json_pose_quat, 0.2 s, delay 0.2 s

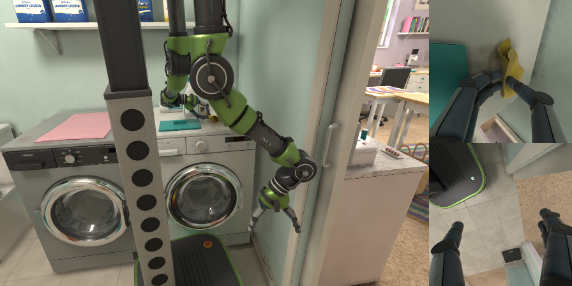R 253 -287 731, 7 -3 -100, 94 -34 8, 126, tips 0 -75 146, 12 74 147, -12 74 147. L 258 443 893, 69 -6 -72, 71 -13 69, 2, tips 0 16 145, 12 -4 146, -12 -1 146. Base. Camera -101 -761 1282, 29 87 -41, 95 -33 -2
{"right": {"position": [0.253, -0.287, 0.731], "rotation": [0.032, 0.819, 0.573, 0.021], "gripper": 0.126, "thumb": [0.000, -0.075, 0.146], "index": [0.012, 0.074, 0.147], "middle": [-0.012, 0.074, 0.147]}, "left": {"position": [0.258, 0.443, 0.893], "rotation": [0.267, 0.705, 0.602, 0.262], "gripper": 0.002, "thumb": [0.000, 0.016, 0.145], "index": [0.012, -0.004, 0.146], "middle": [-0.012, -0.001, 0.146]}, "base": [0.000, 0.000, 0.000]}

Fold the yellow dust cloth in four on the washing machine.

{"left": {"position": [0.256, 0.443, 0.891], "rotation": [0.230, 0.716, 0.617, 0.232], "gripper": 0.000, "thumb": [0.000, 0.008, 0.141], "index": [0.012, 0.002, 0.143], "middle": [-0.012, 0.005, 0.143]}}
